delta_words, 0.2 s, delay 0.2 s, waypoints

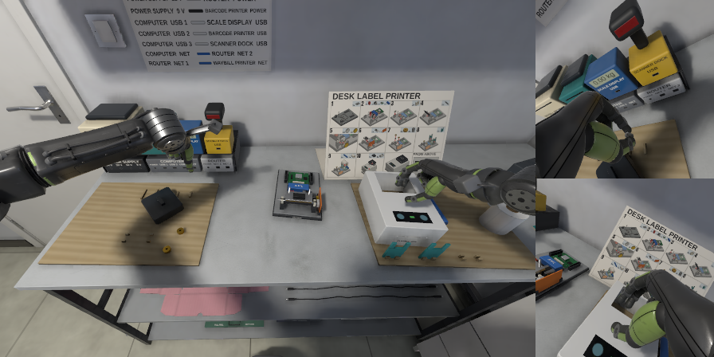R 352 407 383, -26 94 23, -8 -26 96, 29, tips 15 25 125, 23 69 125, 6 69 125, -10 40 66, -22 39 59. L -229 421 495, -2 100 4, 34 4 -94, 0, tips 15 -36 124, 17 -55 125, 7 -45 63, -10 -42 56, -22 -42 51. Base. Head 0 44. Camera 1379, 0 69 72, 100 0 0

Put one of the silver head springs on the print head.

R left 1 tipaway 0t500500500i500500500m500499500r500500499l500500500 L right 52 up 1 near 6 tipaway 0t501490497i501511496m500500500r500500500l501501501 B500500501 E501500
